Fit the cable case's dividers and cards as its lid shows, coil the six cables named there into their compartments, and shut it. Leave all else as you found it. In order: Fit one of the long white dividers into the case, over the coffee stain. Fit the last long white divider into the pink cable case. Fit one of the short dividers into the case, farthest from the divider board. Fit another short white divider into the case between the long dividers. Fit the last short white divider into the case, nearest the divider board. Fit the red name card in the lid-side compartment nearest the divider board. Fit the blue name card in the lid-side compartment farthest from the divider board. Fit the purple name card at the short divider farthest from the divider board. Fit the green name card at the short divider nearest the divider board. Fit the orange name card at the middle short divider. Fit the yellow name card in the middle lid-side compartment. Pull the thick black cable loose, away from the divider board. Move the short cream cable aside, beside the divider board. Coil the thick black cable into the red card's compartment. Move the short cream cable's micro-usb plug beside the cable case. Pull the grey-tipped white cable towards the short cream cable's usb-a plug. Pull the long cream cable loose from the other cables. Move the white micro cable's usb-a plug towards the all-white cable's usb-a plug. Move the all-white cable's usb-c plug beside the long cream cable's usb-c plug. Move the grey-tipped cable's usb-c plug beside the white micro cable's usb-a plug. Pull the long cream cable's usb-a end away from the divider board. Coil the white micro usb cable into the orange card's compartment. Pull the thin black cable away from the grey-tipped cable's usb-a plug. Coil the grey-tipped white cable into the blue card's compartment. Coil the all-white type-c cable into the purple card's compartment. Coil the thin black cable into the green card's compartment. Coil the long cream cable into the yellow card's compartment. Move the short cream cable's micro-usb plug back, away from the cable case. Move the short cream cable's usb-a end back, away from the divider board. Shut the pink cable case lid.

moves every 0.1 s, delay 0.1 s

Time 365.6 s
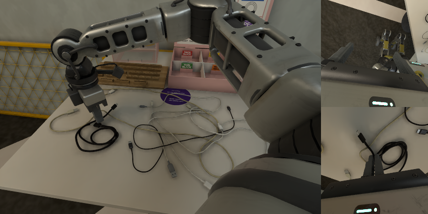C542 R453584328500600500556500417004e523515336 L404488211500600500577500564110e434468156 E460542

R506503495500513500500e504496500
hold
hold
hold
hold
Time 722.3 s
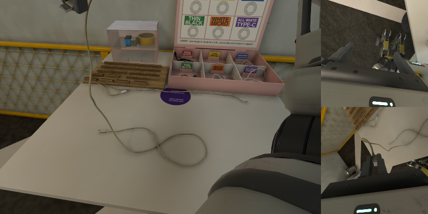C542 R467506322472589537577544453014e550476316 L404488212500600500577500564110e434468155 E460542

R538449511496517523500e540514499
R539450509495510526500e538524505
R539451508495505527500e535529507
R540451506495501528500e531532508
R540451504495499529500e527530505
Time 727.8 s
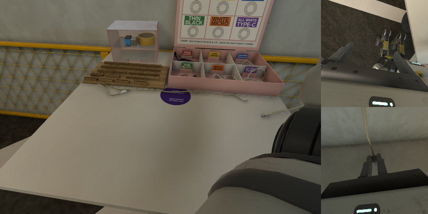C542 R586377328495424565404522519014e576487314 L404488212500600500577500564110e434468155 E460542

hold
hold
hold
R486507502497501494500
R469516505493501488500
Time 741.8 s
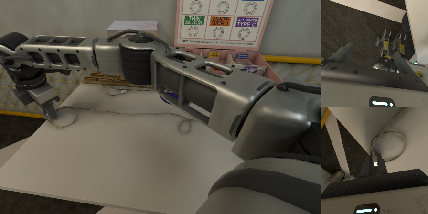C542 R409585335484598507586517453015e490531320 L404488212500600500577500564110e434468156 E460542

R508502482502445490500
R514503479500445489500
R518502479499445491500
R523502481499444493500
R528501484500444496500
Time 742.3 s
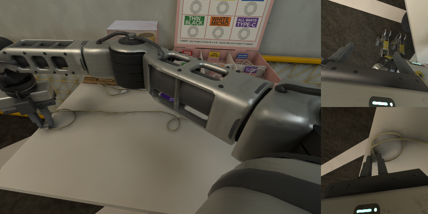C542 R414586325497600500588502548015e487531317 L404488212500600500577500564110e434468156 E460542

R530500484500444498500
R532500487500444499500
R534500490500444499500
R536500495499444500500
R537500499499443500500
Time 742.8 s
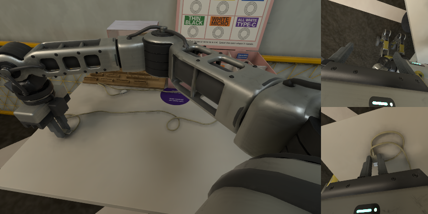C542 R431586318500600500504500600015e500531328 L404488212500600500577500564110e434468155 E460542

R536500504500443500500
R534500508500444500500
R532500512500444499500
R529500515500444499500
R526500518500444500500
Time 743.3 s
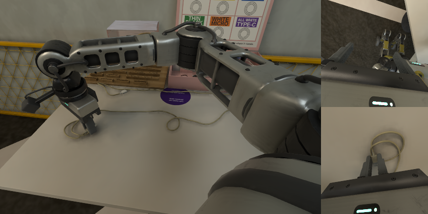C542 R449586322500600500416500554016e518531336 L404488212500600500577500564110e434468155 E460542

R522500520500443500500
R518501521500443500500
R513501521500444499500
R509502520500444499500e509496502
R506503518500443500500
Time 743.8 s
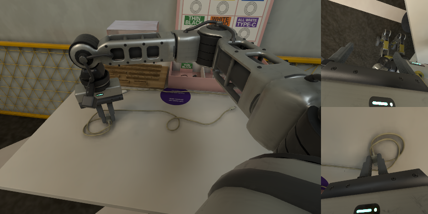C542 R459587332500600500410500456016e530531338 L404488211500600500577500564110e434468155 E460542

R502503515500444501500
R499503512500446500500
R499502508501456500500
R499501505500468500500
R499501503500483500500
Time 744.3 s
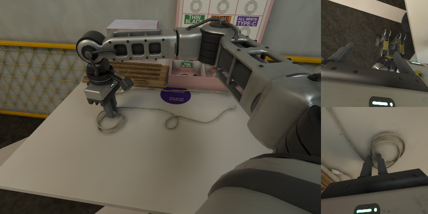C542 R460587339500600500479500402015e532530339 L404487212500600500577500564110e434468156 E460542

R499501501500494500500
hold
hold
R500501500500500500510
R500501500500500500509
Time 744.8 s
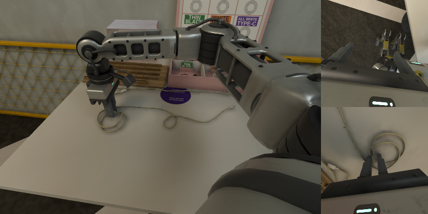C542 R459587339500600500489500401016e531530339 L404487212500600500577500564110e434468156 E460542

hold
hold
hold
R500494500
R500488500500502500500
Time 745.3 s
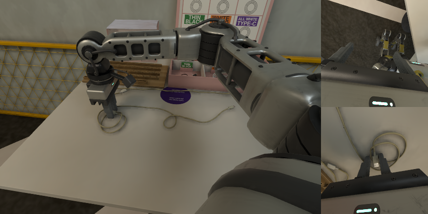C542 R459587339500600500489500401025e531530338 L404487212500600500577500564110e434468156 E460542

R500484500500519500500
R500485500500542500540
R500490500500555500540
R499495501500558500540e499495500
R499499501500558500515e498496500
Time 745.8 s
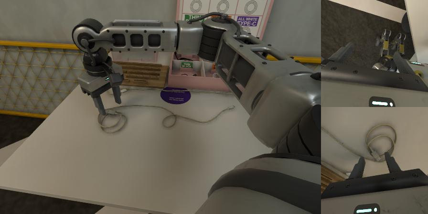C542 R459581339500600500434500424065e532528339 L404487212500600500577500564110e434468156 E460542

R498500501500558500500
R499501500500558500500
R499500501500558500500
R499500501500558500500
R498500501499558500500
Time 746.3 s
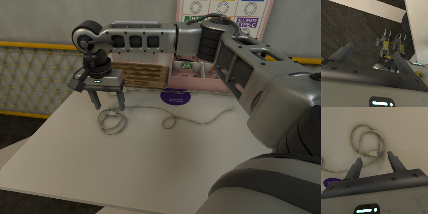C542 R459582340500600500402500520070e531528338 L404489211500600500577500564110e434468155 E460542

R498500500499558500500e498498500
R499500500500558500500
R499500501500558500500
R499500501500558500500
R498499501500558500500
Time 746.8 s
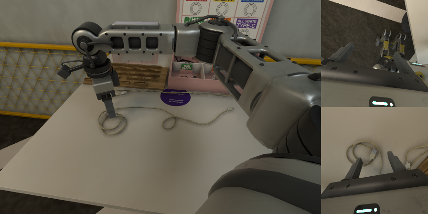C542 R458583340500600500470500595070e530529338 L404490212500600500577500564110e434468155 E460542

R498499500500558499500e498496499
R499500500500558499500
R499500501500558500500
R499500501500559500500
R499500501500559500500
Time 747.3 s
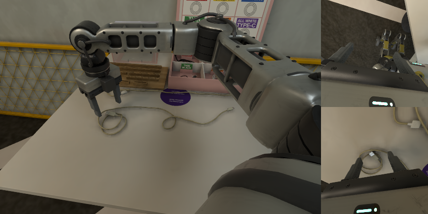C542 R457582340500600500569500573070e529528338 L404489212500600500577500564110e434468155 E460542

R498499501500558500500
R499499501500558500500
R499500501500558500500e499497500 Le500501500
R499500501500558500500
R498499501500558500500
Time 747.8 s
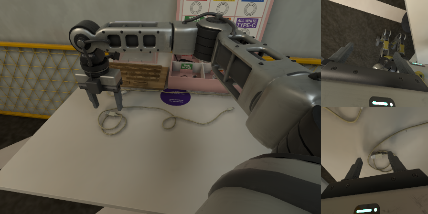C542 R456582341500600500597500475070e529528338 L404489211500600500577500564110e434468155 E460542

R498500500500558499500
R499500500500558499500
R499500501500557500500
R499500501500539500500
R500500500500516500500
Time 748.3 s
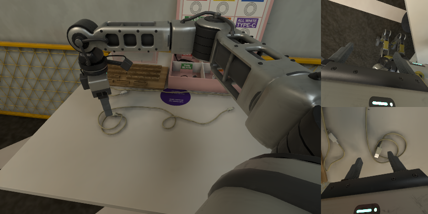C542 R456582341500600500529500404070e528527338 L404489212500600500577500564110e434468155 E460542

R500500499500503500500
R500500500
R500501500500500500485
R504507500
R509514499
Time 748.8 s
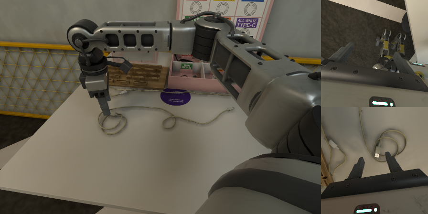C542 R456582341500600500522500403055e528527338 L404489212500600500577500564110e434468155 E460542

R509517500500500501500
R504516500
R501511499
R500505500500500500460
R500501500500500500460
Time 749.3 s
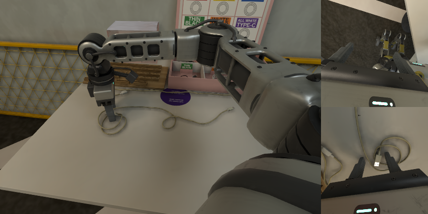C542 R459589341499600500522500403055e531531338 L404489212500600500577500564110e434468155 E460542

R500501501500500500460
R500501500500500500483
hold
hold
R500501500
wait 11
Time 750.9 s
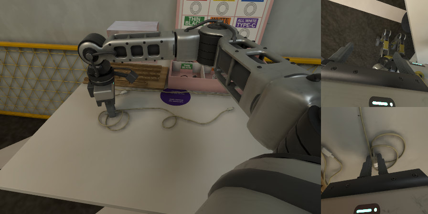C542 R459589341500600500522500403016e531531338 L404489212500600500577500564110e434468155 E460542

hold
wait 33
R499501500500499500500
R488500500501495501500e489496499
R472498499502488502500
R454496498504480504500
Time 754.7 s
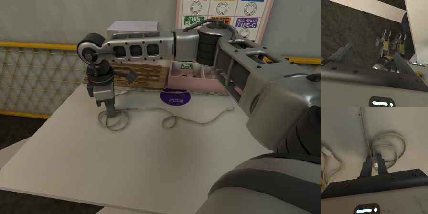C542 R457589341499600500525500403016e529530338 L404489211500600500577500564110e434468155 E460542

R441494498506475505500
R434493497507472505500
R431493496507471505500
R433493496506469505500
R438494495506466504500
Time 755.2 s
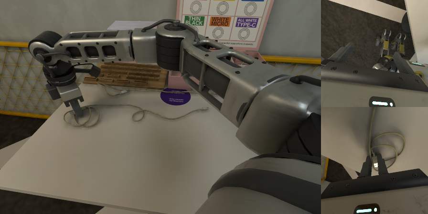C542 R427586340491599507564511424017e504529330 L404489212500600500577500564110e434468155 E460542

R460498490505459500500
R486501484504451495500
R506502482502446491500
R515501480500445489500
R520501479499445490500
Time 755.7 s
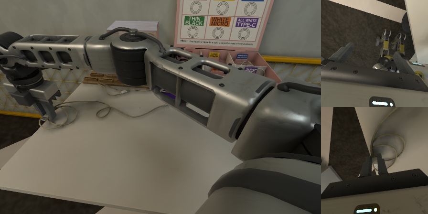C542 R411585333490599504599510494016e487529317 L404489212500600500577500564110e434468155 E460542

R524500480499444493500
R528500482500444496500
R532500483500444499500
R535500486500444500500
R537500489500444500500
